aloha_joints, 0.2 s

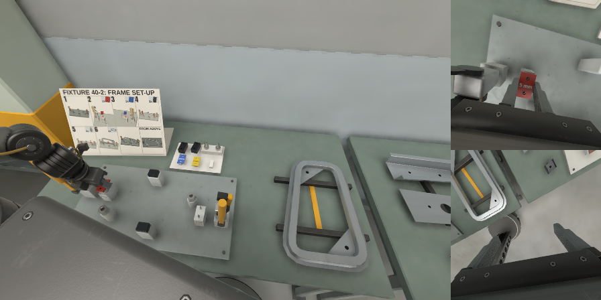R joints -6 128 10 130 -65 30 143, 344 -456 401, 0 0 -100, 0 -100 0, 110. L joints 94 99 -126 117 -51 -21 -63, 283 578 99, 19 6 -98, 27 -96 0, 29. Torso joints 827. Base. Head 22 50. Camera 122 29 719, 60 24 -77, 38 -93 0
[1.648, 1.731, -2.200, 2.049, -0.890, -0.358, -1.096, 0.27, -0.101, 2.240, 0.178, 2.273, -1.131, 0.520, 2.488, 1.00, 0.827, 0.000, 0.000, 0.000, 0.386, 0.871]

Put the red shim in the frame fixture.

[1.636, 1.721, -2.221, 2.039, -0.855, -0.362, -1.104, 0.00, -0.100, 2.240, 0.178, 2.273, -1.132, 0.520, 2.488, 1.00, 0.827, 0.000, 0.000, 0.000, 0.384, 0.871]
